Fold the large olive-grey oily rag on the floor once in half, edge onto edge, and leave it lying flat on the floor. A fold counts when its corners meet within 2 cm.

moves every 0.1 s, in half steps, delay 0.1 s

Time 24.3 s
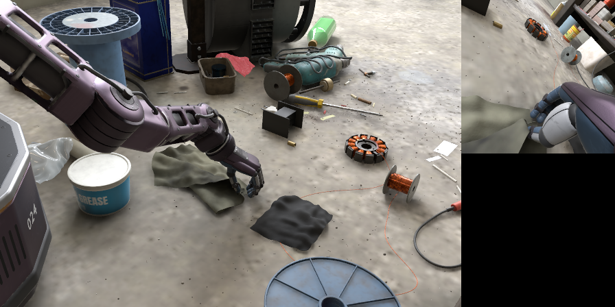C533 R512658451500600500600500508015t513525605i518553605m504553605r489553602l477554592e456584397

R526498501t500499500i500502500m500502500r500502500l500503500
R512482502i500502500
R496462503500498498500t500498500i500503500m500504500r500503500l500504500e517480476
R473444504500486498500e521472448
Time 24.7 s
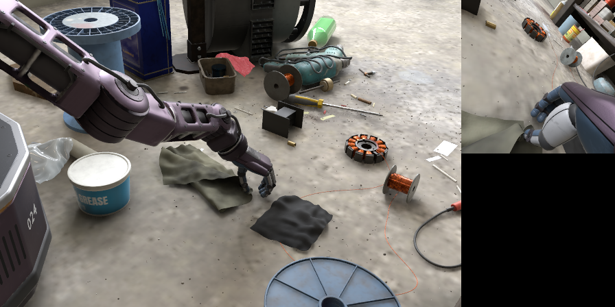C533 R517658452500600500600500508020t512523605i518555605m504555605r489555602l477557592e457583401

R451440507500474500500t500497500i500504500m500504500r500504500l500503500e521468436
R424450512500466502500i500503500
R405466515500464502500t500497500i500504500m500503500r500504500l500504500
R395484516500464500500l500503500
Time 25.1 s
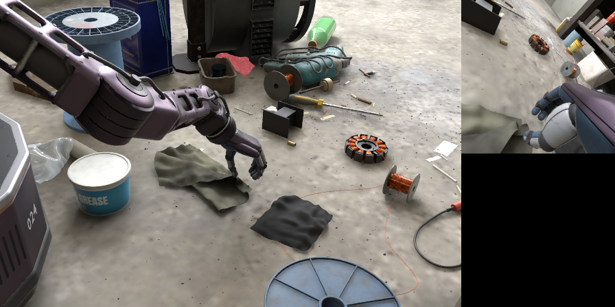C533 R508647453500600500597500523026t512520605i518559605m504559605r489559602l477560592e461577389

R393494518500464500500t500496500i500503500m500503500r500503500l500504500
R391502518500464502500e491504477
R393508518500464502500t500496500i500504500m500504500r500503500l500503500e492504485
R397512516500464502500i500503500
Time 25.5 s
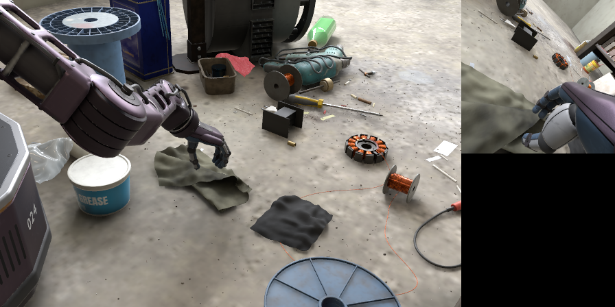C533 R487645457501600500589499546033t512517605i518562605m504562605r489563602l477565592e459578382

R401512517500464500500t500496500i500504500m500504500r500504500l500504500
R415512515500462500500
R434510511500466500500
R463506505500478502500
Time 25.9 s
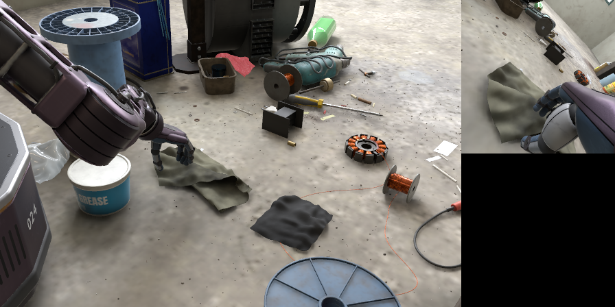C533 R468647460501600500575499566041t512513605i518566605m504566605r489566602l476568592e457580381

hold
hold
R502500500500500500500
hold
